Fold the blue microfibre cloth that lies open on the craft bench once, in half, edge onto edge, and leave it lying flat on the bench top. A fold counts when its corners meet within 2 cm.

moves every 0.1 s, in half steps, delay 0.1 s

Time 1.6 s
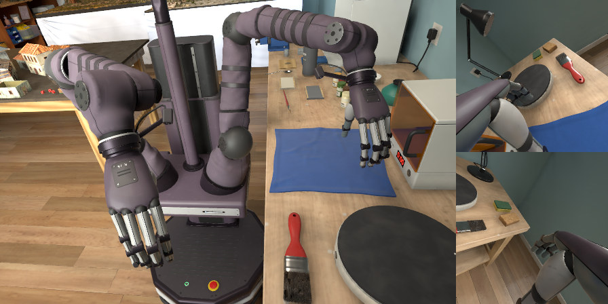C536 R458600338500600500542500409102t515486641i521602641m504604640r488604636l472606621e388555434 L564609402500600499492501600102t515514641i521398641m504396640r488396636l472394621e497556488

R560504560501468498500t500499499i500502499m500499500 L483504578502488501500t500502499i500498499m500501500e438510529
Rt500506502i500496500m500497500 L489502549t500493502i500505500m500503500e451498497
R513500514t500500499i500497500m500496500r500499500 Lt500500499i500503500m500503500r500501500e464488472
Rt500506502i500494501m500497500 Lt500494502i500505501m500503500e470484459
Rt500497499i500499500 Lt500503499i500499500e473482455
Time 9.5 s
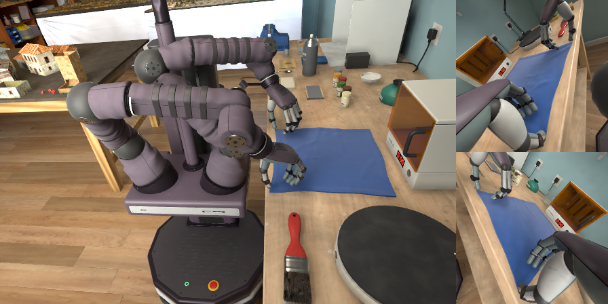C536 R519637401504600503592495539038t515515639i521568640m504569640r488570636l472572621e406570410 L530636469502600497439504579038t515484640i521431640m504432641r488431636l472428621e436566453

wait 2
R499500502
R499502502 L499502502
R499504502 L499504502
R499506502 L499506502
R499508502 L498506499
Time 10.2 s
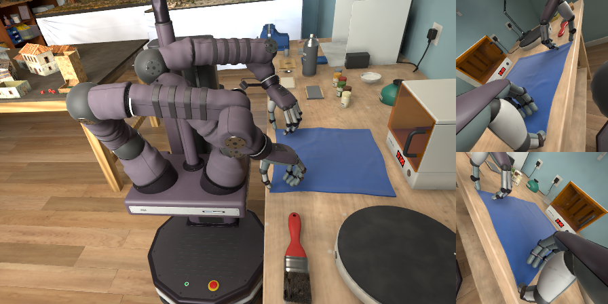C536 R519637401504600503592495539038t515515639i521568640m504569640r488570636l472572621e406570410 L530637469502600497439504579038t515484640i521431640m504432641r488431636l472428621e437566453

R499508502 L498506499
R500508500 L498506499
R498508499 L499506502
R498508499 L499506502
R498508501 L499506502
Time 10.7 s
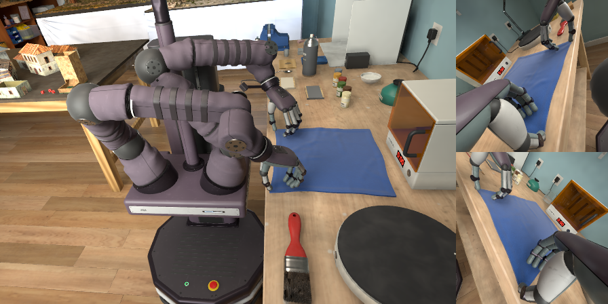C536 R519639401504600503592495539038t515515639i521568640m504569640r488570636l472572621e406570409 L530639469502600497439504579038t515484640i521431640m504432641r488431636l472428621e437566454

R499508502m500499500 L500506500
Lt500501500
Rt499500501
hold
R498508499 Lm499499499
hold
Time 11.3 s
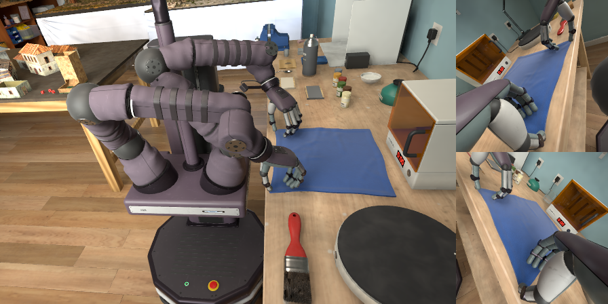C536 R519639401504600502592496539038t515515640i521568640m504569640r488570636l472572621e406570409 L530639469502600497439504579038t515485639i521431640m504431640r488431636l472428621e437566454

Lm499499500
R500508500500500500500 L498504499500500500500
R500506500499500504500m499500500 L498504499501500502500t499501501
Ri501501500
R500504500t500501500i501500500m500499500r500499500l500498500 L500504500t500500501i500501501r500501500l500502500
Rt500504499i500499500r500494500l500494500 Lt500496500i500502500m501501500r500505500l500506500
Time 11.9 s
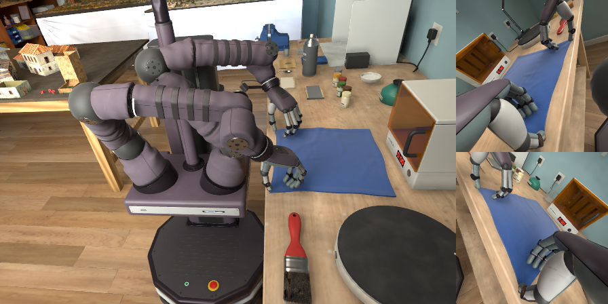C536 R519639401502600501592498539038t515515640i521568640m504569640r488570636l472572621e407570410 L530639469501600498439502579038t515484640i521431641m503431640r488431636l472428621e437566453

R502506501t501510498i499496499m500498499 L501504498500500500500t501489499i500505499m501503500
Rt501518497i499491498m500495499 L503504497t501480496i500510497m501506499r500504500
R503504503t502523495i499487497m500493498r500498500l500498500 Lt502477494i499513496m500507498r500503500l500503500
R503504503t502521494i499487496m500492498r500497500l500497500 L503502497t502480494i499513496m500508498r500504500l500504500
R503504503t501512497i500491498m500493499r500495500l500494500 L501502496t501492498i500507499m500506499r500505500l500506500
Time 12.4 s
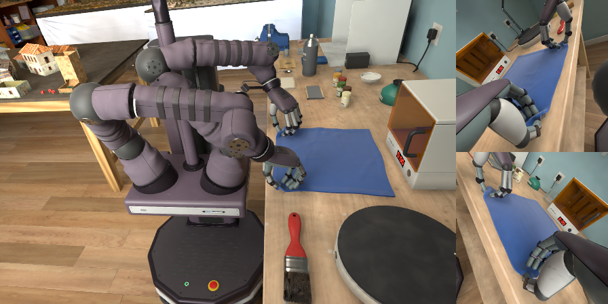C536 R520640401502600502592497539005t517539635i520556637m504562638r488563636l472565621e408570410 L530639468501600498439502579006t517462635i520443637m504438638r488438636l472436621e437566453

R504504501t500504500m500494500r500494500l500494500 L501502496t500499500m500504500r500505500l500505500
R504504501t499500501i500496501r500495500l500495500 L501504496t499501502i500503501m500503501r500505500l500504500
R504506501t499500501m500497501r500495500l500496500 L503504497t499501501r500504500l500503500
R503506503t499498501i500498500r500496500l500496500 L503504497t499502501r500503500l500503500
R504506501i500498500m500498501r500496500 L503504497t500499500i500503500m500502501r500503500l500503500
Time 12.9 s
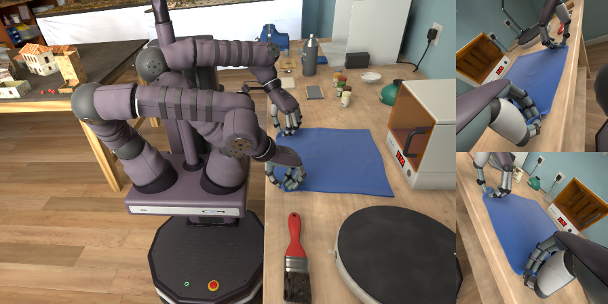C536 R521640402502600502592497539003t516537637i520554639m504556639r488555636l472557621e408570410 L531639467501600498439503579005t516465637i520446639m504443639r488445636l472442621e438565454

R504506501t499497501i500500501l500497500 L503504497t500500501i500501501
R504506501t500502500i500498500m500499501 L503504497t500494499i500503499m500502500l500502500
R504506501t500504500i500498500m500499501r500499500 L504504495t500491498i500504499m500503500r500502500l500502500
R506506502t500511497i500495499m500497500 Lt501487496i500507497m500504499
R505506504t500513496i500493498m500497499r500498500l500499500 L504504495
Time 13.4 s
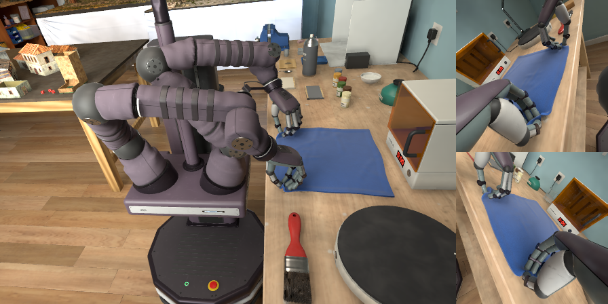C536 R522640402502600501592497539001t516536638i521552639m504553639r488552636l472554621e409570410 L532639467502600498439503579003t516464638i521447639m504446639r488448636l472446621e438565454

R505506504t501518493i499490496m500495498r500498500l500498500 L504504495t501481493i499511496m500505498r500501500l500501500
R505504504t501518494m500496499 L504504495t501480493
Rt501520492i499489496m500495499r500499500 Lt501479492i499512495m500506498r500501500l500501500
Rt501521492i499488496r500499500l500499500 Lt501478492i499513495r500501500l500501500
R501506502t501522491i499487495m501495498r500498500l500498500 Lm500507498r500501500l500502500
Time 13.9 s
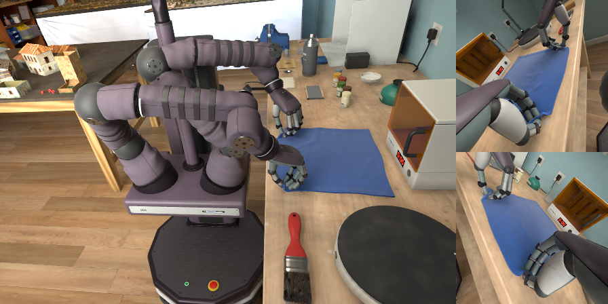C536 R523640402502600502592497539000t517537638i521552639m504550639r488548636l472551621e410571410 L532639466502600498439503579001t517464638i521447640m504447639r488450636l472448621e438565454

Ri499487495 Lt501478491r500501500
Rt501523491i499486495 Lt501477491i498514495r500502500
Rm500495498 Ll500501500
R499506502l500499500 Lm500507497
Rt501524490m500494498r500499500 Li499515494
Ri499486494 Ll500501500
R499506502r500499500l500499500 Lt502476490m501507497r500501500
Rr500499500
R499506502
Rm500494498
R499502502 L498502499
R499498502 L498498499
R500492500500502500500t501525490i498485494l500499500 L501490498500498500500
R502486501500504500500r500499500 L502484499m500508497
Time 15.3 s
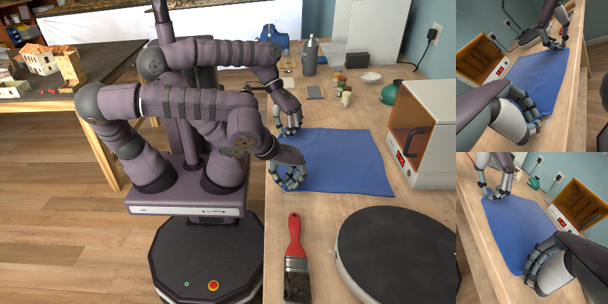C536 R523639402502600502592497539000t517537638i522551640m504548639r488546636l472549621e410571410 L532639466501600498438503579001t517464638i521448640m504448639r488453636l472450621e438565453

R504478499 L504476499500496500500
R508474500500504500500t501524490i497484493m501493497l500499500 L506474500500496500500
R510474501498504499500i497486494r500499500 L508474500500496500500t502475490i498516493l500501500
R511474499498504499500l500499500 L509476498500496500500
R513478499500504500500i497487494r500499500 L511476499500496500500r500501500
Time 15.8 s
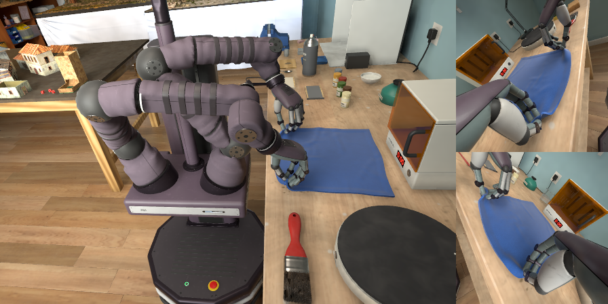C536 R525634402502600501593497536000t518542637i522547640m504550640r488545636l472547621e411569412 L534634465502600498436502577001t516464638i520447640m504449640r488453636l472451621e438565452

R513480497500504500500t501521491m500491496r500499500l500499500 L511480499500496500500t502475490
R511484499 L511486499
R506488500t501521491 L508490500
R502494501500502500500 Lm501508497
hold
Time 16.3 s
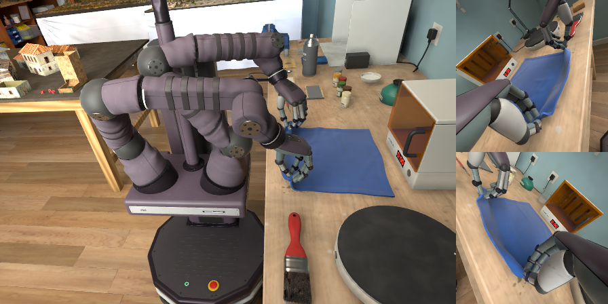C536 R527631401502600501594498534000t517543638i520548640m503550640r488544636l472546621e413569413 L536631465501600498435502576001t516464639i520447641m504448640r488454636l472451621e439564452

hold
R499498502
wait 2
Le510496478
Le522490458
Le533484441
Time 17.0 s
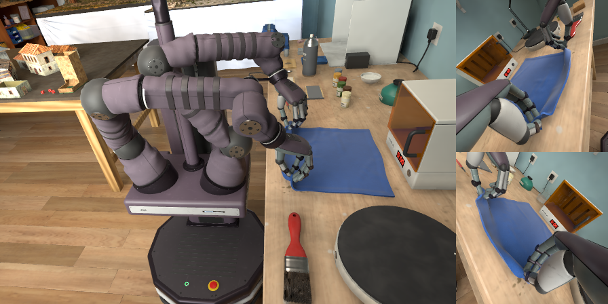C536 R527631402502600501594498534000t517543638i520548640m503550640r488544636l472546621e413569413 L536631465501600498435502576001t516464639i520447640m504449640r488454636l472451621e441564449

Le538482436
Le543484435
Le541488443
Re495512482
Re490522468
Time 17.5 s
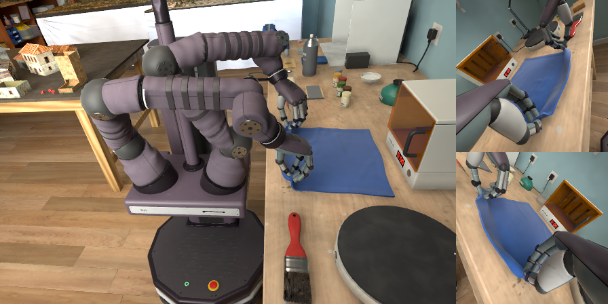C536 R527631401502600501594498534000t517543638i520548640m503550640r488544636l472546621e413570412 L536631465502600498435502576001t516464639i520447640m504449640r488454636l472451621e449561437

Re486530459
Re488532459
R500496500 L502496501500498500500
R502494501500502500500 L504494499500496500500
R506490500501504498500 L509488498499494502500
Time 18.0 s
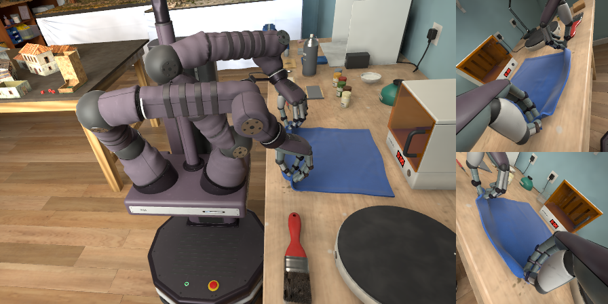C536 R527631401502600501594498534000t517543638i520548640m503550640r488544636l472546621e411575406 L536631465501600498435502576001t516464639i520447640m504449640r488454636l472451621e449560437

R511484499501506498500 L513484497499492502500e499500502
R515478498501510498500 L519478497499488502500i499517493e497500512
R521472498501512498500 L526474497499484502500
R526468497501514498500 L530470498499482504500e503496511
R528468495501514498500 L532470498501482504500t502474489l500501500e504496516
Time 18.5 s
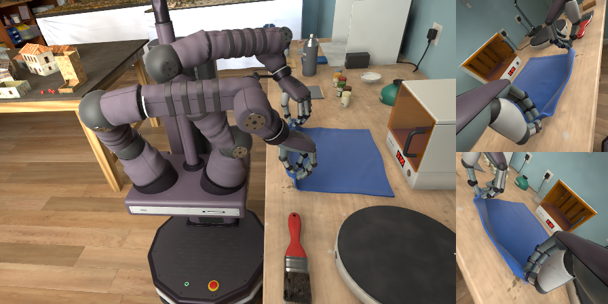C536 R530627401503600502596497528000t517543638i520548640m503550640r488544636l472546621e414574408 L540627464500600498429501570001t516464639i520448641m504449640r488454636l472451621e450560437

R528468495501514496500 L532468498501482504500r500501500
R528468495499514496500 L532468498501480504500e509494511
R528468495499516496500 L532468498499478504500e509492513
R531470494499516496500 L532470498499478504500
R530472496501516496500 L530472498499480504500e512492509
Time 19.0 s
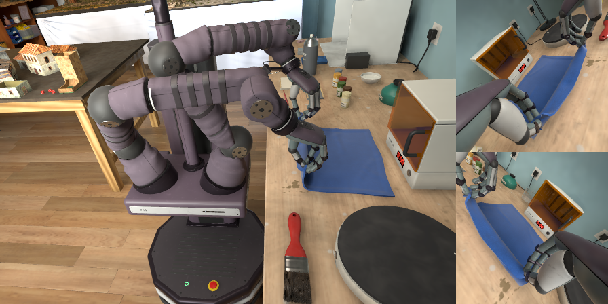C536 R537621399505600501598494517000t517543638i520548640m503550641r488544636l472546621e419572411 L547621463496600498420498559001t515464639i520448641m504449640r488455636l472452621e452558440

R530474496501514496500 L530474496499480504500e513494514
R528476495501516498500 L530476496498480506500e511494522
R528476497501516498500 L532478496501480504500e511494522
R528480497501516496500 L532482496501480504500e514492516
R528484497501514496500 L532484496499480504500
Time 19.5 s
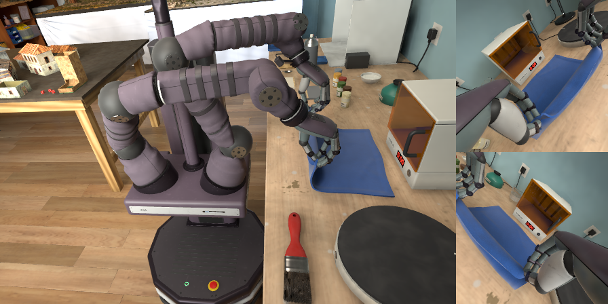C536 R543616398507600502600493506000t516543638i520548640m503550641r488544636l472546621e424572415 L554616462493600497412495547001t515464639i520448641m504449640r488455636l472452621e454557443

R528486497499514496500 L532486498499480504500e524490504
R530488496499516496500 L532490496499480504500
R530490496499516498500 L532492496501480504500
R530492496501516496500 L532494496501480504500
R531496494501516498500 L530498496499480504500
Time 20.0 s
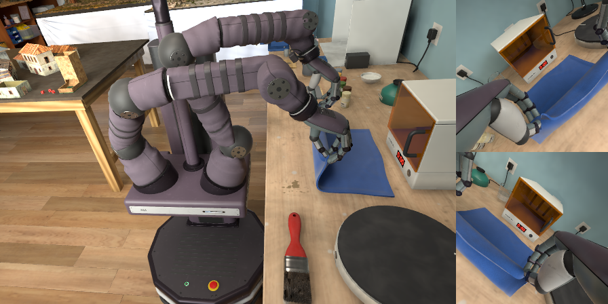C536 R550614397510600501599490495000t516543638i520548640m503550641r488544636l472546621e430572418 L560613461490599495406492534001t515464639i520448641m504448641r488455636l472452621e460555442

R531498492501516496500 L530500496499482504500
R531502494501516496500r500499500 L532502498499480504500
R531504494501516496500 L534504499499480504500
R530508496499514496500 L534508497498480506500m500509496e536492491
R530510498499514498500 L535508495499480504500e532492498
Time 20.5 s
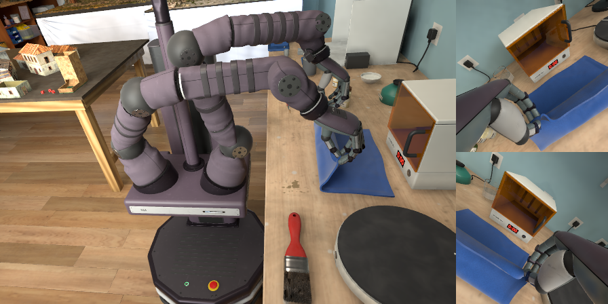C536 R557614395512599501598488483000t516543638i520547640m503550641r488543636l472546621e436574421 L567614460487599493403489520001t514464639i520448641m504448641r488455636l472452621e467553439

R530516498499514498500 L532512496500480506500e529492506
R531518494501516498500 L532514498501480504500
R531518494501516496500 L532520498501480504500i499517493e529492506
R531520494501516496500 L532522498501480504500e529492508
R530522498501516496500 L530526498499480504500
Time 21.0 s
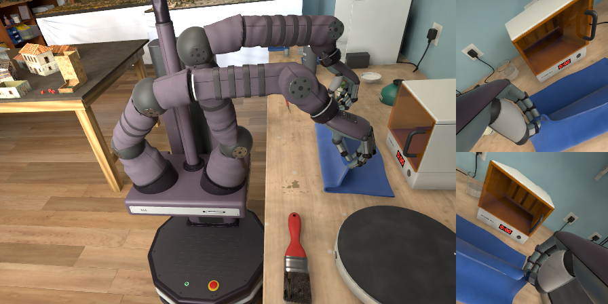C536 R564618394514599500595487473000t516543638i520547640m503550641r488543636l472546621e442576424 L575617459485598491401485505001t514464639i520448641m504448641r488455636l472452621e473551440

R528522495501516496500 L527528499499480504500
R528522497501514496500 L527526499499480504500t504473489e534496499
R524526496499514498500 L528524497501482504500e533494509
R521524498499512498500 L526520497501484504500l500501500
R517520498499510498500 L522518496501488502500
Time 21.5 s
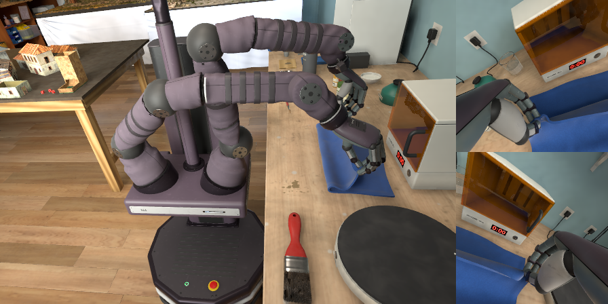C536 R570623393516599499592485463000t516543638i520547640m503550641r488543636l472546621e447579427 L581623458482598488402481492001t514464639i520449641m504448641r488455636l472452621e479550441

R513516497501508498500 L515514498499490502500r500501500
R509510498 L509510498
L504504499500496500500
R500500500
hold
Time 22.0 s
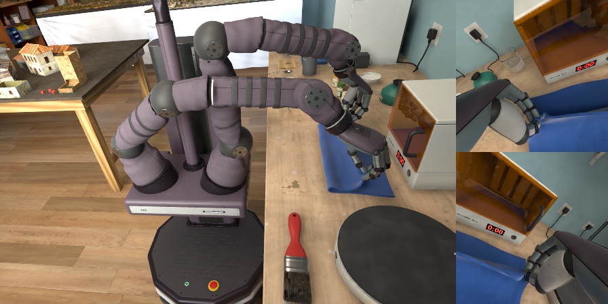C536 R573626392517599498590484459000t516543638i520547640m503551641r488543636l472546621e449580428 L584625457482597487403480486001t514464639i520449641m504448641r488456636l472453621e482550440

hold
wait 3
L499500502
R500500500 L502502501
R502502501500502500500 L504504501499498502500
R506506502 L506508500
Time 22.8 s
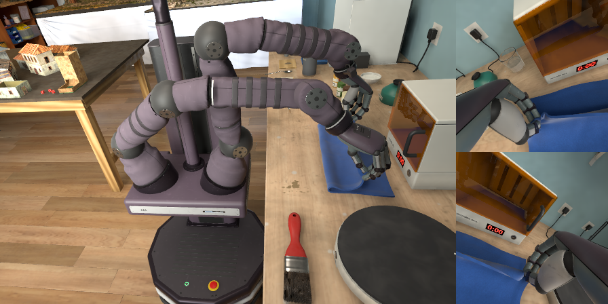C536 R573626392517599498590484459000t516543638i520547640m503551641r488543636l472546621e449580428 L584626457482598487403480486001t514464639i520449641m504448641r488456636l472453621e482550440

R506508502 L508510502
R506510500500502500500 L508510502500498500500
R506510500 L508508502
R506512500 L508506502500496500500
R504512499500502500500 L508508502
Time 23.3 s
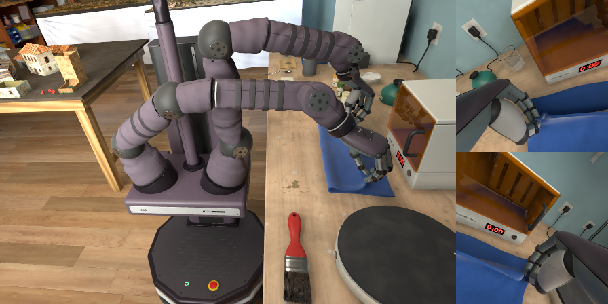C536 R575628392516599498589484458000t516543638i520547640m503551641r488543636l472546621e451582428 L586628457481597487403479484001t513464639i520449641m504448641r488456636l472453621e485550440

R504510499 L510510501
R504510501 L508510500500498500500
R506510502500502500500 L508510500e516500511
R506510502 L508510502500498500500
R506510502 L508510500
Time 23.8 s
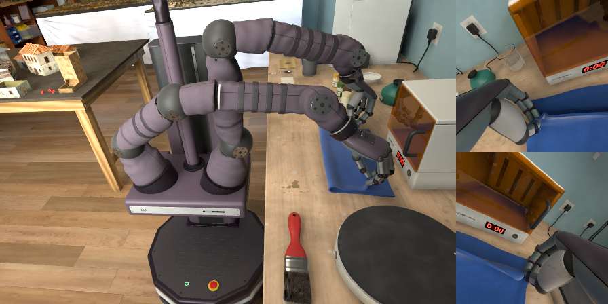C536 R576631392516599498589485457000t516543638i520547640m503551641r488543636l472546621e453583428 L588630457481597486404479483001t513464639i520449641m504448641r488456636l472453621e487549440

R504508499501502498500 L508512500499498502500e513498512
R504510499 L506510500499498502500
R504510499500502500500 L506510500
R506510502500502500500 L506510500500496500500
R506510502 L507510498
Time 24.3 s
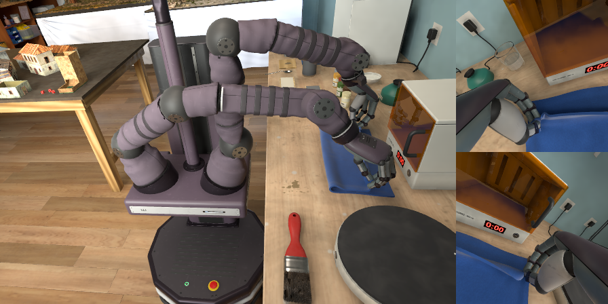C536 R578633392516599498588484455000t516543638i520547640m503551641r488543636l472546621e455585429 L590633457481597486404478481001t513464639i520449641m504448641r488456636l472453621e490549443

R504512501500502500500 L506512500
R504512501 L506510500500498500500
R502510501 L506510502
R501506502 L504508501500498500500
hold
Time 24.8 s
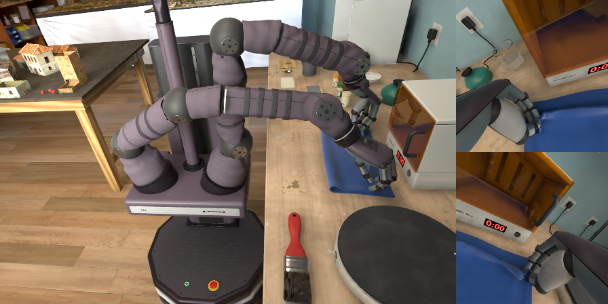C536 R579636392516599498588485455000t516543638i520547640m503551641r488543636l472546621e456586429 L592636457481597485405478480001t513464639i520449641m504448641r488456636l472453621e492549443

R499500502
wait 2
R499500502 L502498501
R502500501 L506498500
R504500499 L510498501
R506498500 L513498499
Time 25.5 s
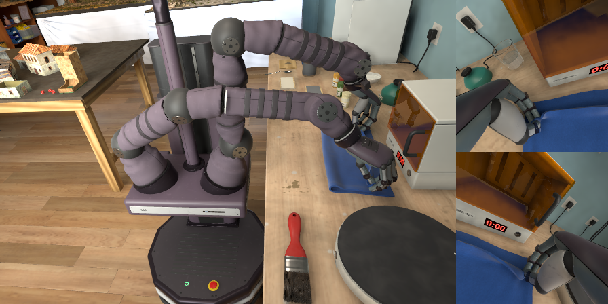C536 R579636392516599498588485455000t516543638i520547640m503551641r488543636l472546621e457587429 L593636457481597485405478480001t513464639i520449641m504448641r488456636l472453621e493549443

R506498500 L510498501
R504500499 L506496500
hold
L500496500
hold
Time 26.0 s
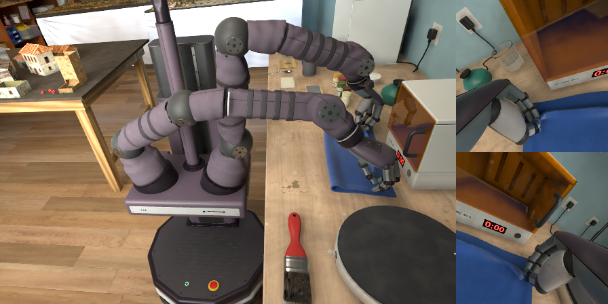C536 R581636392516599498588485455000t516543638i520547640m503551641r488543636l472546621e458589430 L595636457481597485405478480001t513464639i520449641m504448641r488456636l472453621e495549443

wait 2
Rt502518492i499488494m501491496r500501500 Lt504476490i499515493r500499500l500499500
R498496501t500507497i500495497m501496497r500505500l500504500 L498496501t503487495i500508496m500505497r500496500l500496500
Rt499493501i500503500m501501499r500509500l500506499 Lt502500500i501501499m500500499r500492500l500494500
Rt499489502i500506501m501502499r500509500l501506499 Lt501505501i501498500m500499500r500492500l500494500
Rt498487503m501502500r500506500l500507500 Lt501505501l500494500
Rt498489502i500505501m501501500 Lm500499500
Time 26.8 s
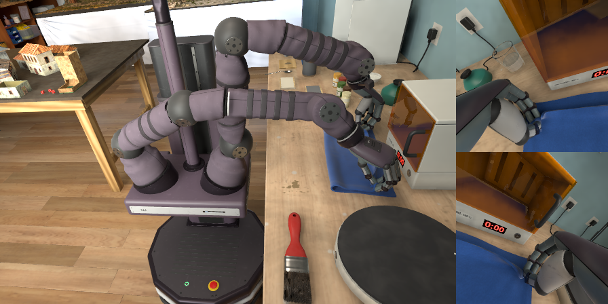C536 R581636392516599498588485455001t516535639i521551640m504553641r488552636l473552620e458589430 L595635457481597485405478480005t514468640i521447641m504447641r488447636l472446621e495549443

Rt499490501i500508501m500504500r500505500l500507500 Lt501505500i500496500m500496500r500496500l500494500
Rt500496500i500508501m500504499r500504500 Ll500496500
R498496501t501500500i500507501l500503500 L498496501t500502500
Ri500504500
R498496499t500498500i500507500m500503499r500504500l500503500 Lt500503500i500497500m500496500r500496500l500496500
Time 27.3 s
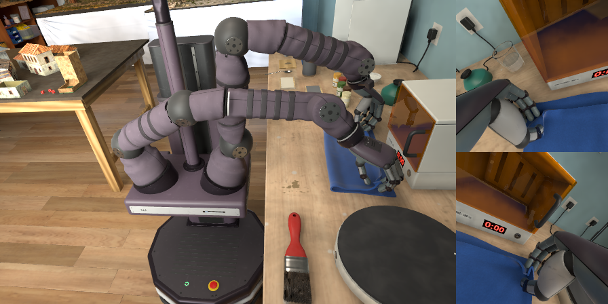C536 R581636392516599498588485455018t515526640i521559641m504559641r488557636l473560620e458589430 L595635457481597485405478480015t515473640i521443641m504443641r488443636l472440621e495549443

Rm500503499 L498496499
Rl500503500
Ri500501500
Ri500499500
Ri500498500m500499500 L498498501
Rt500496500i500501500m501503500r500503500l500504500 Lt500504500i500496500m500497500r500496500l500497500
Rm501504500
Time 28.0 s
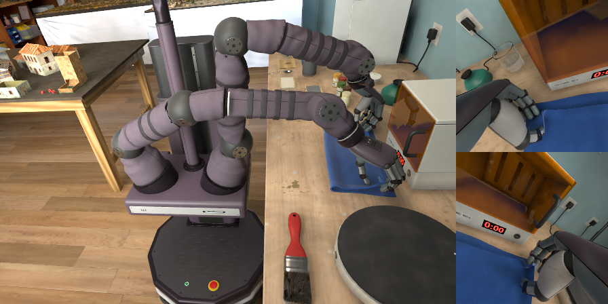C536 R581636392516599498588485455024t515524640i521564641m504562640r488561636l473564620e458589430 L595635457481597485405478480021t515476640i521440641m504439641r488439636l472436621e494549443

R498496499r500503500
hold
Rm499501501
Ri500499500m499500501
Rt500496499i500503499m499504500r500504500l500503500 Lt500504500i499496500m500496500r500497500l500496500
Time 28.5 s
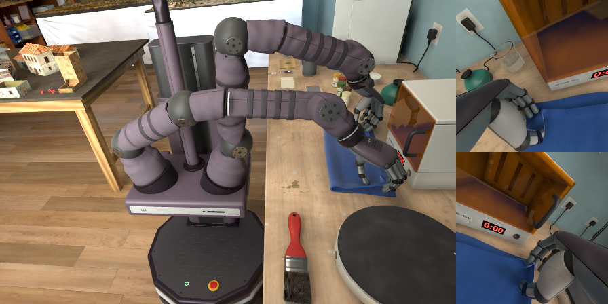C536 R581635391516599498588485455031t515520640i521566641m504566640r488565636l473568620e458589430 L594635457481597485405478480028t515480640i522436641m504437641r488435636l472433621e494549443

Ri500502500m500502500 L498496499
R498498501m500501500 Li500497500r500497500
hold
Ri500499500
hold
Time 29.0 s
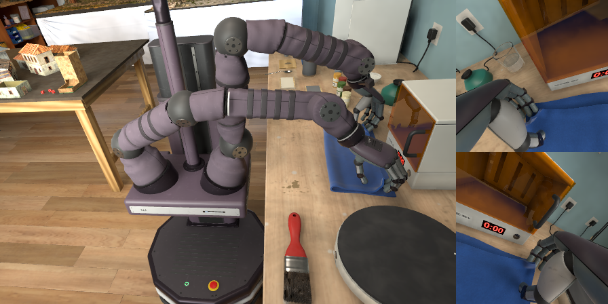C536 R581635392516599498588485455036t514516639i521567641m504568640r488569636l473570620e458589430 L594635456481597485405478480035t515483640i521433641m504433641r488432636l472429621e494549443

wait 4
R498496499 L499496502
R499492498 L501494504
R501490496 L504488507
R501486496501502498500 L506484508
R500482494 L508478508
R498478491499500498500 L508476508
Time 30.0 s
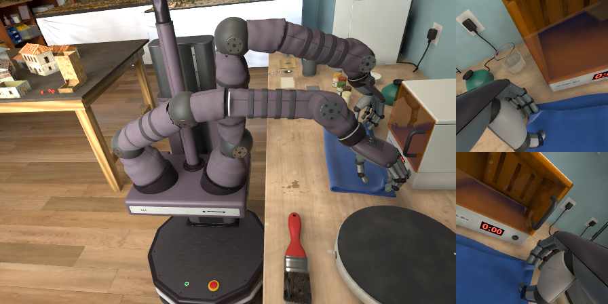C536 R581634391517599498587484454036t514516639i521567641m504568640r488569636l473570620e459590430 L595633457481597485405478479035t515483640i521433641m504433641r488432636l472429621e495549443

R497472489499500498500 L508472508
R495470488499500496500 L506470510
R490468491 L502466509
R488466492499500496500 L497466510
R483466493 L493464511
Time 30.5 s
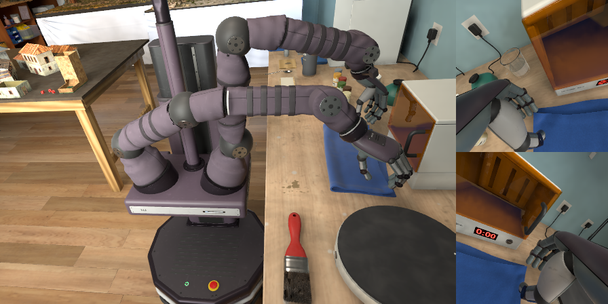C536 R581628389519598498587482454036t514516639i521567641m504568640r488569636l473570620e458589429 L597627459481597485405478479035t515483640i521433641m504433641r488432636l472429621e495549444

R479466492 L491466512
R475466493499500498500e475478487 L488466513
R474468495499500496500 L484468512
R474470497 L478470511
R474470497 L477470508
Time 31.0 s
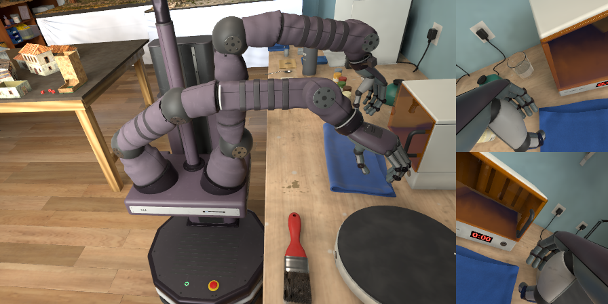C536 R577621387521598497587480454036t514516639i521567641m504568640r488569636l473570620e452584427 L595620461481597485405478480035t515483640i521433641m504433641r488432636l472429621e492549444

R473474499501500498500 L475476508e486500492
R473478499501500498500 L479480507
R477482500 L481488507
R482488499 L488490505
R489492501 L493494504
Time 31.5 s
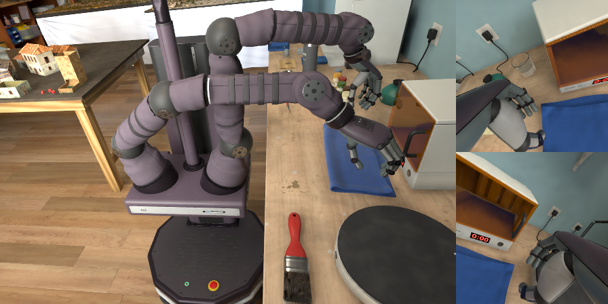C536 R572617386522597497586479454036t514516639i521567641m504568640r488569636l473570620e447579427 L591616463481597485405478479035t515483640i521433641m504433641r488432636l472429621e489549443

hold
hold
R496496501 L495496503
R492494498 L493494502500502500500
R484490498 L490490506501506498500
R478486496499498502500 L487486509501510496500
